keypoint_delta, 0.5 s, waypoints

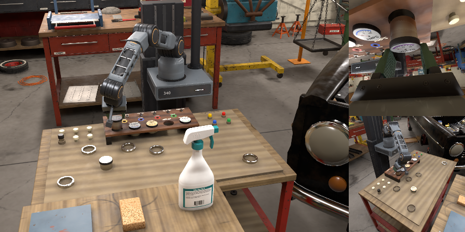R -251 715 1437, -5 83 55, -100 -1 -9, 51. Base. Camera 845, 0 45 89, 100 0 0

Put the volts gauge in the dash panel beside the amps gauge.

R500509498488500499513500502 B500500499
